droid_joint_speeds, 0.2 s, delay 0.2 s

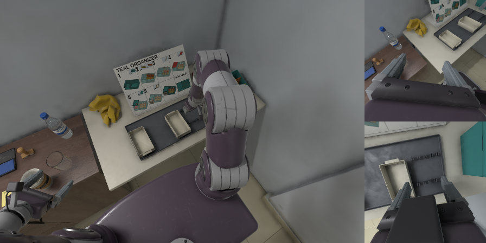R joints 24 31 59 72 0 -3 -24, 457 -365 127, 32 -14 -94, -2 -99 14, 80. L joints 54 10 39 128 91 51 -17, 335 273 304, 66 -42 -63, -69 -67 -27, 94. Torso joints 879. Base. Head -30 59. Camera 0 -34 919, 44 -26 -86, -50 -87 0

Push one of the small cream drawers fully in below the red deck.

[-0.51, -0.13, 0.15, 0.35, 0.00, -0.36, 0.52, 0.24, 0.00, -0.06, 0.06, -0.03, -0.02, 0.00, 0.04, 0.00, -0.003, 0.000, 0.000, 0.00, 0.00, 0.00]
